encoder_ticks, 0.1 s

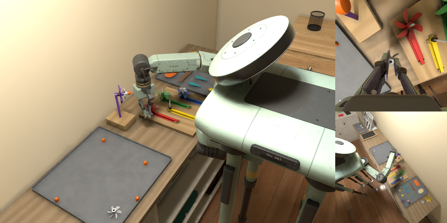R joints 78 107 -74 117 -67 95 -107, 617 -105 115, 0 1 -100, -49 -87 -1, 13. Torso joints 618. Base. Camera -98 742 1041, 44 -62 -65, -84 -54 -5
2931,3269,1204,3379,1283,3131,826,13,618,0,0,2048

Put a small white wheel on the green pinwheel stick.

2974,3260,1206,3322,1268,3163,730,0,618,0,0,2048
